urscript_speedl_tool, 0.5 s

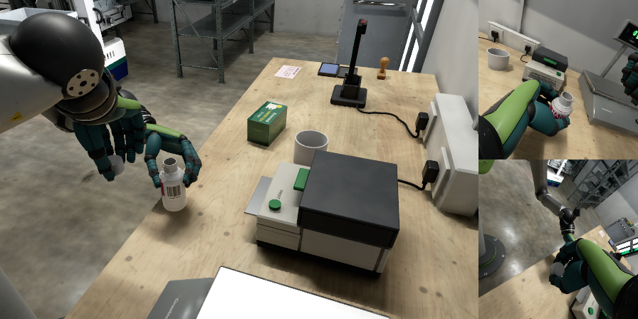R -194 293 390, 0 100 0, -17 0 98, 22, tips 16 28 124, 20 65 125, 4 65 125, -12 60 121, -27 62 109. L -132 399 481, 13 48 -87, -99 10 -10, 36, tips 19 -22 124, 19 -72 125, 3 -73 126, -13 -69 121, -28 -66 110. Camera 502, -1 59 81, 100 1 0

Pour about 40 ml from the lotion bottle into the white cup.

speedl(in_tool([0.000, 0.000, 0.000, 0.00, 0.00, 0.00]), a=5) # right
rq_move(238) # right
set_thumb([0.000, 0.000, 0.000]) # right
set_index([0.000, 0.000, 0.000]) # right
set_middle([0.000, 0.000, 0.000]) # right
set_ring([0.000, 0.000, 0.000]) # right
set_little([0.000, 0.000, 0.000]) # right
speedl(in_tool([-0.053, 0.036, 0.049, 0.00, 0.00, 0.00]), a=5) # left
rq_move(199) # left
set_thumb([0.000, 0.000, 0.000]) # left
set_index([0.000, 0.000, 0.000]) # left
set_middle([0.000, 0.000, 0.000]) # left
set_ring([0.000, 0.000, 0.000]) # left
set_little([0.000, 0.000, 0.000]) # left
